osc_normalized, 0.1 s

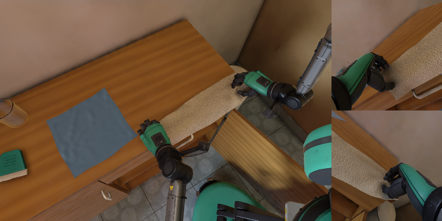R 205 -520 821, 31 -20 -93, 75 -55 37, 16, tips 16 35 122, 21 66 125, 4 67 125, -13 61 122, -28 62 109. L 467 -267 824, 22 -24 -94, -63 70 -33, 49, tips 14 -11 125, 21 -74 125, 4 -75 125, -12 -75 122, -28 -77 109. Camera 372 -41 1518, 11 -42 -90, -97 -24 -1

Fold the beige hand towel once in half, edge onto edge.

[0.000, 0.000, 0.000, 0.000, 0.000, 0.000, 0.48, 0.000, 0.000, 0.000, 0.000, 0.000, 0.000, 0.000, 0.000, 0.000, 0.000, 0.000, 0.000, 0.000, 0.000, 0.000, 0.000, 0.000, 0.000, 0.000, 0.000, 0.000, 0.38, 0.005, -0.014, 0.000, 0.000, 0.000, 0.000, 0.000, 0.000, 0.000, 0.000, 0.000, 0.000, 0.000, 0.000, 0.000]
